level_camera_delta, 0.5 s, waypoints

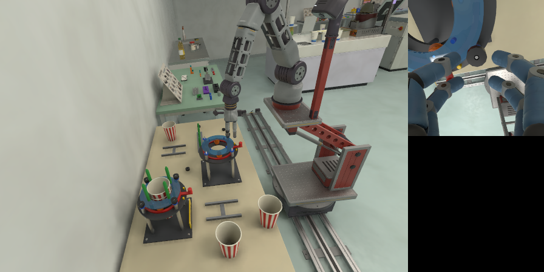R 82 616 911, -1 100 0, 12 0 99, 37, tips 18 -26 147, 18 28 147, -18 25 146, -18 -25 146. Base. Camera 830, -6 56 82, 99 11 0

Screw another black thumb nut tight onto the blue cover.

R410470480500500500509t500495500i500504500m500505501r500494500
